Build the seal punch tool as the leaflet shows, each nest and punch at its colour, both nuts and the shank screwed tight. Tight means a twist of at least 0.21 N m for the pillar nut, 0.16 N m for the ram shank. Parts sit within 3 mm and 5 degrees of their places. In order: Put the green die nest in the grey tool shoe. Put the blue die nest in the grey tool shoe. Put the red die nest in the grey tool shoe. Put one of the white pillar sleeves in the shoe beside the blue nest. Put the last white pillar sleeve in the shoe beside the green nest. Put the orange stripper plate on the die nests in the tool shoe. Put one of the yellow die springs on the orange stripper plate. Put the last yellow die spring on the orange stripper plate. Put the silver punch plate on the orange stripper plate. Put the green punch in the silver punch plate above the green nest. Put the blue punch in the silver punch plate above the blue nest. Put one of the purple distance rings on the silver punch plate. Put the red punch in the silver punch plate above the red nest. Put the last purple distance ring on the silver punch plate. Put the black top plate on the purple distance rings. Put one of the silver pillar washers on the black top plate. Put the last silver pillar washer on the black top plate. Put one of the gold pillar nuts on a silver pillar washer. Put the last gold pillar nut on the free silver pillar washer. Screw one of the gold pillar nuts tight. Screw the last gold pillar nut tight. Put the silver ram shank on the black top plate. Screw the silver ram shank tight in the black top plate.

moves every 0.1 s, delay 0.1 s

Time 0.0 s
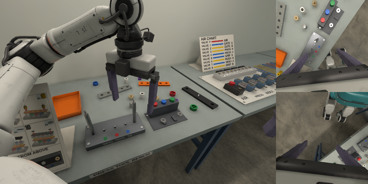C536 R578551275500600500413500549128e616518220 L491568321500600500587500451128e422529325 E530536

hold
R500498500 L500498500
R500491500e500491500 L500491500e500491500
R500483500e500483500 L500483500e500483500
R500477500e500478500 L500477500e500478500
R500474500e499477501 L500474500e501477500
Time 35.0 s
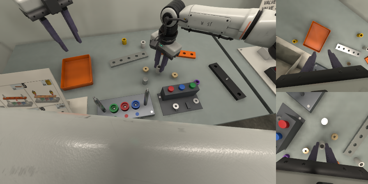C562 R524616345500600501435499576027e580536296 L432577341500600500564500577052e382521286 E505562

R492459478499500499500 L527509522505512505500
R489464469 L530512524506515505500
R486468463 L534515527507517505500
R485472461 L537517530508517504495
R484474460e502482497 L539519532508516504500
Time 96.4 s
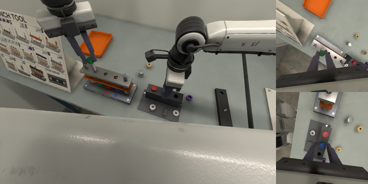C562 R526609306500600500521500598044e598532288 L451582325500600500593500537024e386515288 E505562

R500500500500500501470
hold
hold
hold
hold
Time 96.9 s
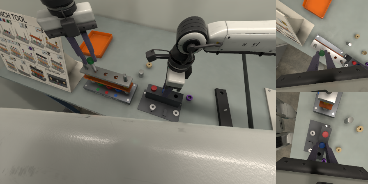C562 R526609306499600500521500598024e599532288 L451582325500600500593500537024e385515288 E505562

hold
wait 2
L500508500
L500518499
L500526499e499507502
L500528500
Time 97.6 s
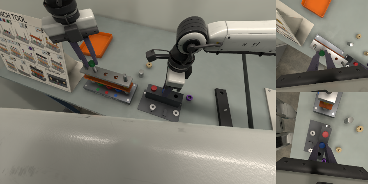C562 R526609306499600500521500598024e599532288 L451588325500600500593500537024e385516288 E505562

L500522500
L500513500
L500505500
hold
hold
L500501499500500500515
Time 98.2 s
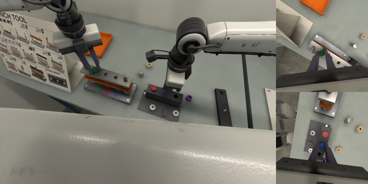C562 R526610306499600500521500598024e599532288 L451596325500600500593500537024e385520289 E505562

hold
hold
hold
hold
hold
R500495500
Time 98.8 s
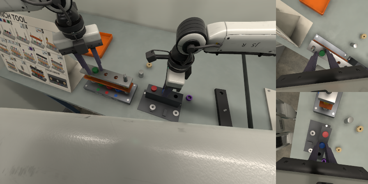C562 R526610306499600500521500598024e599532288 L451597325500600500593500537039e385520289 E505562

R500487500
R500477500
R500469500
R500464500
R500462500
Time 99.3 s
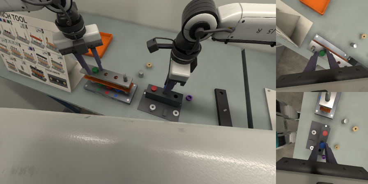C562 R526599306499600500521500598024e599528287 L451597325500600500593500537039e385520289 E505562

R492468509 L500495500
R477481523500500499500 L500487500
R466496533 L496475501
R463507537 L491463501
R461509533 L480462501
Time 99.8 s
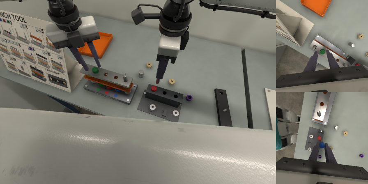C562 R515588316500600499521501598024e589522292 L450588325500600500593500537039e385518288 E505562

R458503526 L465472501e479495477
R456490515 L452484501e475500472
R458474501 L448490500
R461466491 L448495500
R462466486 L448500501
